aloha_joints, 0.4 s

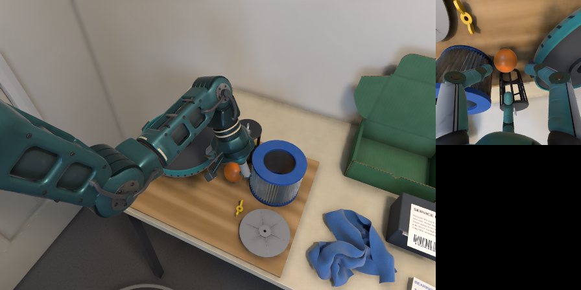R joints 12 17 79 -29 -96 -62, 501 -123 102, 32 5 -95, 57 79 24, 67, tips 0 -42 153, 36 21 153, -36 21 152. Torso joints 811. Base. Camera 51 -294 747, 57 28 -78, 43 -90 -1
[0.203, 0.290, 1.372, -0.502, -1.676, -1.088, 0.45, 0.000, -0.042, 0.153, 0.036, 0.021, 0.153, -0.036, 0.021, 0.152, 0.811, 0.000, 0.000, 0.000]

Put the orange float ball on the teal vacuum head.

[0.203, 0.288, 1.355, -0.502, -1.658, -1.078, 0.45, 0.000, -0.042, 0.153, 0.037, 0.021, 0.153, -0.036, 0.021, 0.153, 0.811, 0.000, 0.000, 0.000]
